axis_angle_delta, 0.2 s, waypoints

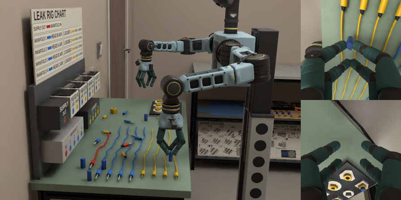R 468 -259 94, 0 0 -100, -71 -70 0, 34, tips 19 -25 131, 19 25 131, -19 25 131, -19 -25 131. L 316 603 60, 0 0 -100, 99 14 0, 7, tips 19 9 131, 19 -14 131, -19 -6 130, -19 5 130. Base. Camera 307 1785 542, 6 -97 -25, -100 -7 2

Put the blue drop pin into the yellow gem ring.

right position: 0.0 -0.1 0.0; rotation: -0.41 -0.41 0.82 0.3; gripper: 3.4; thumb: 0.0 -0.1 0.0; index: 0.0 0.0 0.0; middle: 0.0 0.0 0.0; ring: 0.0 0.1 0.0
left position: 0.7 -6.8 3.2; rotation: 0.19 -0.56 0.80 0.7; gripper: 0.0; thumb: 0.0 -1.4 -0.7; index: 0.0 2.3 -1.1; middle: 0.0 1.8 -1.0; ring: 0.0 -1.8 -1.1
base: 0.0 0.0 0.0
